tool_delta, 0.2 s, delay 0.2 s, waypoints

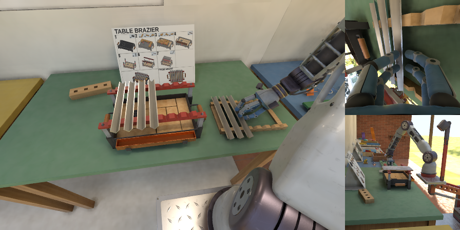R 315 475 420, -68 73 -6, 73 68 6, 10, tips 18 -13 146, 18 13 146, -18 13 147, -18 -13 147. Base. Camera 503, 0 76 65, 100 0 0

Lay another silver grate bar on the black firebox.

R500500501500500500492t500505500i500496500m500494500r500505500 B500500500
